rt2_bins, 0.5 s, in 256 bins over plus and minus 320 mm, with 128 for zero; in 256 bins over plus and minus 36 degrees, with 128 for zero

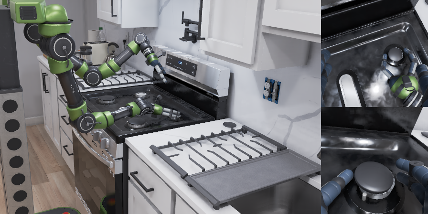R 739 -127 4, 93 -22 -30, -15 -96 24, 66, tips 0 -42 146, 12 40 146, -12 41 147. L 715 -29 202, 51 -18 -84, -41 -91 -5, 126, tips 0 75 145, 12 -74 147, -12 -74 147. Base. Camera -272 -1754 725, 46 82 -34, 88 -48 3

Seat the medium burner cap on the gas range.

0 128 125 130 128 128 128 122 128 128 128 128 128 128 128 128 128 128 128 128 128 128 128 0 128 128 128 128 128 128 128 128 128 128 128 128
